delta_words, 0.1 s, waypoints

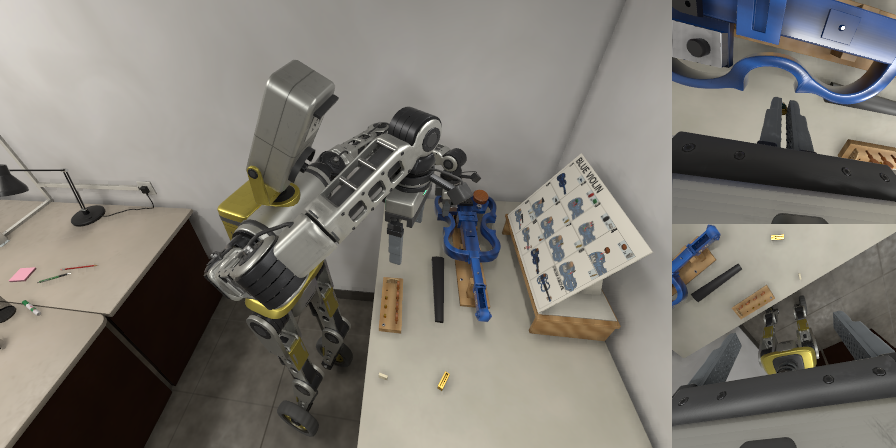R 95 436 448, 0 100 0, -47 0 -88, 110. L 324 781 915, 0 100 -1, -18 -1 -98, 7. Base. Camera 931, -6 66 75, 100 9 0

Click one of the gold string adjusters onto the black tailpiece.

R right 0 L right 56 up 7 away 55 tipaway 0 close 7 B500500500
